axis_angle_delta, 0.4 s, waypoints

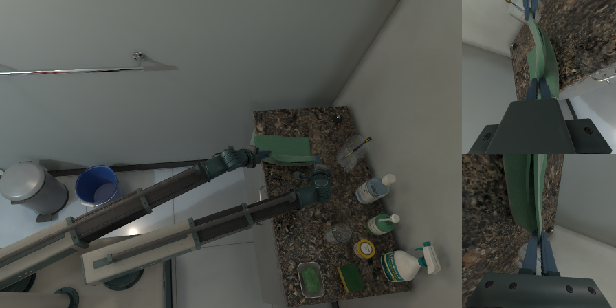R 391 -941 993, 75 -32 -58, 58 -11 81, 6. L 433 -737 993, 33 -74 -58, -71 21 -67, 6. Camera -75 -443 2075, 43 -12 -90, -11 -99 7

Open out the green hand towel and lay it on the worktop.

right position: 0.0 0.0 -6.6; gripper: 0.5
left position: 0.1 0.1 -6.6; rotation: 0.68 0.74 -0.01 0.1; gripper: 0.5
